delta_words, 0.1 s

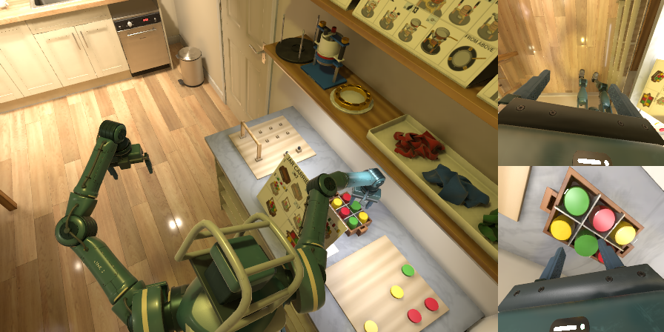R 520 1172 699, 0 100 0, -96 0 29, 62. L -404 857 635, 0 100 0, 97 0 23, 110. Base. Camera 1274, 1 79 62, 100 -1 0

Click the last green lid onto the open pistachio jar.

R right 24 up 11 near 37 tipaway 0 L right 0 B500500500
